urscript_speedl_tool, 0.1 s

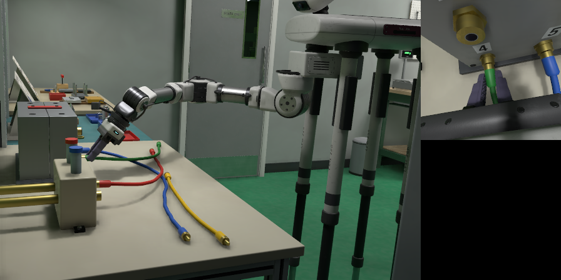R -349 365 1379, -57 79 -24, -39 0 92, 17. Base. Camera 1281, 1 21 98, 100 -6 0

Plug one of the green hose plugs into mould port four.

speedl(in_tool([0.000, 0.000, 0.000, 0.00, 0.00, 0.00]), a=5)
rq_move(175)
set_base([0.000, 0.000, 0.00])
